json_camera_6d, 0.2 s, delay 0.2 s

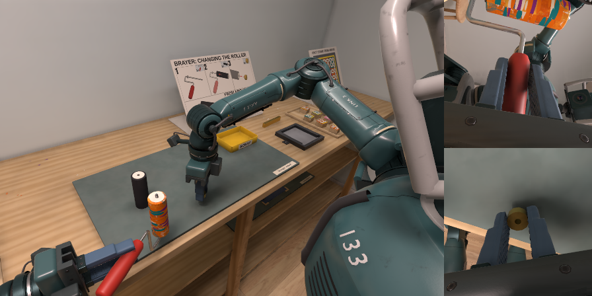R -53 117 646, -7 84 54, 24 -51 82, 22. L -164 183 428, 85 -25 46, 4 -84 -54, 24. Base. Camera 1301, 7 -84 -54
{"right": {"position": [-0.053, 0.117, 0.646], "rotation": [-0.968, -0.187, 0.168, 0.241, -0.511, 0.825], "gripper": 0.022}, "left": {"position": [-0.164, 0.183, 0.428], "rotation": [-0.520, -0.476, 0.709, 0.040, -0.843, -0.537], "gripper": 0.024}, "base": [0.000, 0.000, 0.000]}

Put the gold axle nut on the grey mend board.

{"right": {"position": [-0.053, 0.135, 0.659], "rotation": [-0.946, -0.226, 0.232, 0.316, -0.495, 0.809], "gripper": 0.011}, "left": {"position": [-0.164, 0.183, 0.427], "rotation": [-0.519, -0.478, 0.708, 0.037, -0.841, -0.540], "gripper": 0.009}, "base": [0.000, 0.000, 0.000]}
